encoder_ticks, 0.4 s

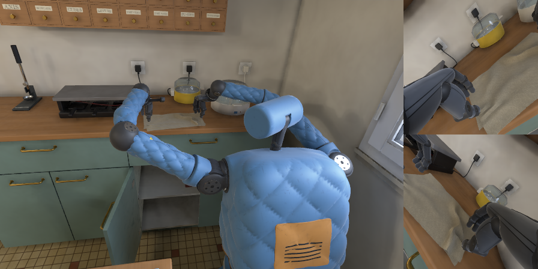R joints 143 -18 -90 56 81 -73 59, 634 220 936, 13 5 -99, 93 34 13, 30, tips 17 24 124, 26 70 125, 6 70 124, -15 70 121. L joints 23 120 9 98 111 -50 15, 622 479 932, 14 1 -99, -99 0 -14, 31, tips 17 -23 124, 26 -70 125, 6 -70 125, -15 -70 121. Torso joints 71. Camera -451 408 1462, 84 -16 -51, -16 -99 5
3677,1840,1029,2684,2975,1214,2724,30,17,24,124,26,70,125,6,70,124,-15,70,121,2311,3416,2152,3160,3306,1475,2215,31,17,-23,124,26,-70,125,6,-70,125,-15,-70,121,71

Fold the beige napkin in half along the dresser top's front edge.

3677,1849,1018,2710,2952,1227,2752,30,17,24,124,26,70,125,6,70,125,-15,70,121,2325,3409,2142,3173,3290,1491,2228,31,17,-23,124,26,-69,125,6,-70,125,-14,-70,121,71
